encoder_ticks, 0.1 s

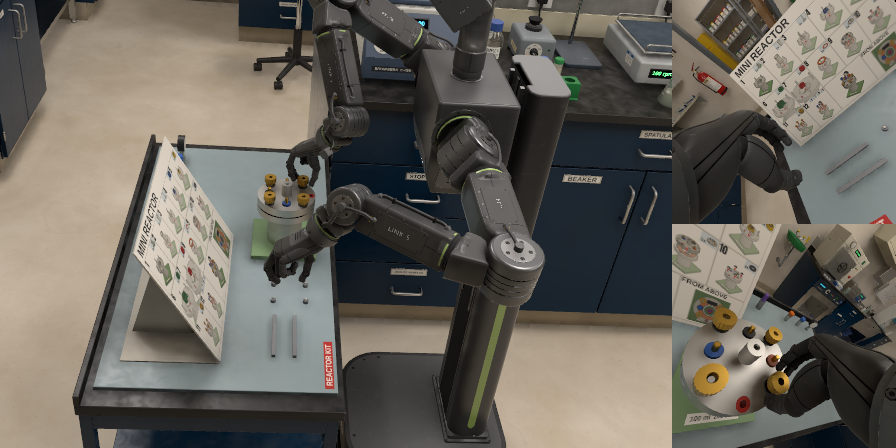R joints 127 1 -127 129 81 -73 155, 377 -36 169, 0 0 -100, 84 -54 0, 32, tips 14 15 104, 20 60 106, 6 60 106, -9 35 48, -18 34 44. L joints 125 101 -122 132 65 -65 37, 408 372 207, 0 0 -100, -100 0 0, 33, tips 12 -17 104, 20 -62 106, 5 -62 105, -8 -34 55, -18 -33 50. Torso joints 731. Base. Camera 452 1534 1146, -8 -82 -57, -100 4 8
3491,2054,598,3521,2972,1213,3814,32,14,15,104,20,60,106,6,60,106,-9,35,48,-18,34,44,3465,3198,657,3555,2789,1311,2467,33,12,-17,104,20,-62,106,5,-62,105,-8,-34,55,-18,-33,50,731,0,0,2048

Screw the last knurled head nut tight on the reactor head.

3497,2169,553,3630,2685,1323,3588,32,13,17,104,20,62,106,5,62,106,-9,34,53,-17,33,49,3465,3195,658,3555,2790,1309,2469,32,12,-16,104,20,-62,106,5,-62,105,-9,-34,55,-18,-33,50,730,0,0,2048
